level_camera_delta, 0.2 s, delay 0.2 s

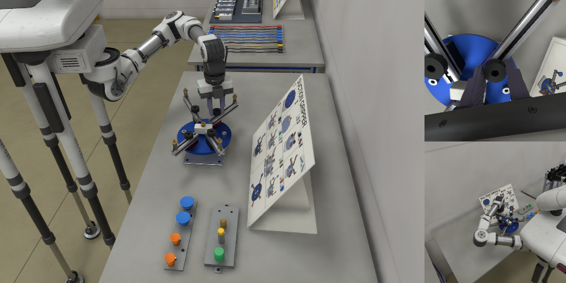R -21 683 998, 0 100 0, 97 0 25, 29. Base. Camera 820, -3 63 77, 100 5 0

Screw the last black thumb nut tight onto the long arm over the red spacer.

R500501499500591500471 B500500500
